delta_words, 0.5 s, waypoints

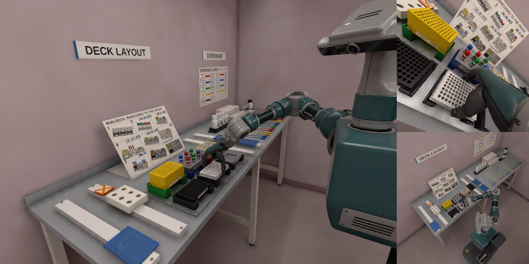R 55 434 822, 0 100 0, -83 0 56, 75, tips 16 1 125, 24 90 126, 6 91 125, -10 43 56, -22 42 51. Base. Camera 489, -1 30 95, 100 4 0

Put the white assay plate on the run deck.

R down 8 tipaway 0 close 15t500521500i499486500m500492500r500500500l501499501 B500500500
